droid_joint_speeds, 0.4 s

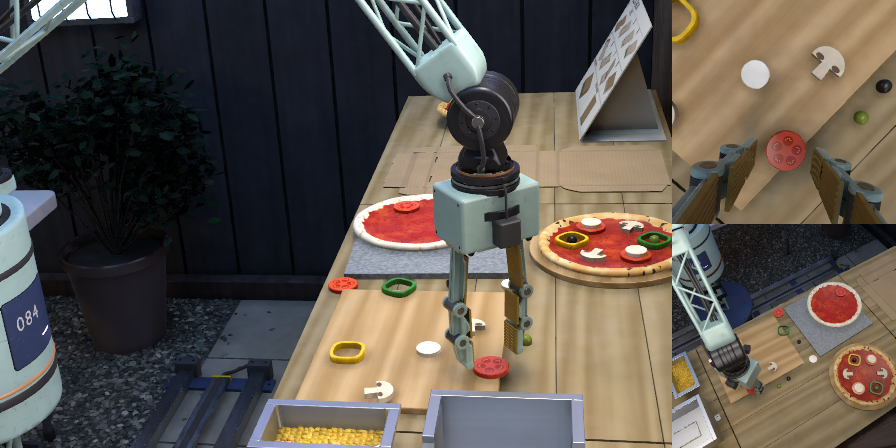R joints 3 52 93 0 35 51, 875 -51 59, 0 0 -100, 82 57 0, 66. Torso joints 165. Camera 973 -1309 780, -22 90 -39, 98 20 -8

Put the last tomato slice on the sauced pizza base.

[-0.01, 0.06, -0.01, 0.00, -0.05, 0.01, 0.62, 0.000]
